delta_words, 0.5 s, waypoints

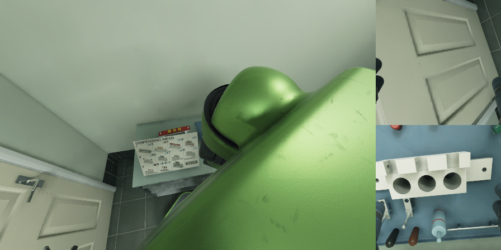R 335 838 564, 0 100 0, -98 0 -21, 126, tips 0 -75 146, 12 74 147, -12 74 147. L -572 808 -162, -65 71 28, 65 71 -27, 126, tips 0 75 145, 12 -74 147, -12 -74 147. Base. Head -52 55. Camera 980, 0 82 57, 100 0 0

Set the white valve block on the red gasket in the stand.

R right 21 down 1 near 4 ccw 1t500500500i500500501m500500500 L right 0 B500500500 E500500
